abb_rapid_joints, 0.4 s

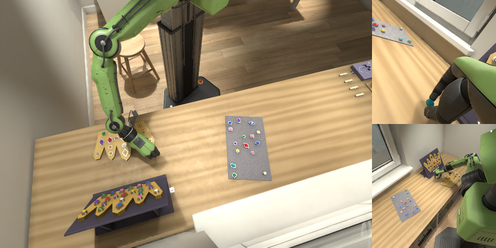R joints -41 72 63 36 73, 317 -593 65, 25 13 -96, 96 7 26, 4, tips 16 34 124, 16 60 126, 7 44 66, -10 41 59. Torso joints 726. Base. Camera 579 -661 882, -29 30 -91, 71 71 0
MoveAbsJ [-41.0,71.5,62.8,35.7,72.6], vmax, fine, tool0;
g_MoveTo 3.7;
Set_thumb [15.8,33.5,124.2];
Set_index [16.0,60.4,125.8];
Set_middle [6.8,44.1,66.5];
Set_ring [-9.9,41.4,58.9];
Set_torso [725.6];
Set_base [0.0,0.0,0.0];

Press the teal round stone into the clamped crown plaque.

MoveAbsJ [-49.5,74.7,56.9,44.4,74.5], vmax, fine, tool0;
g_MoveTo 0.5;
Set_thumb [16.4,37.8,123.1];
Set_index [16.6,56.1,124.6];
Set_middle [6.8,44.2,66.9];
Set_ring [-10.0,41.3,59.2];
Set_base [0.1,-0.1,0.0];
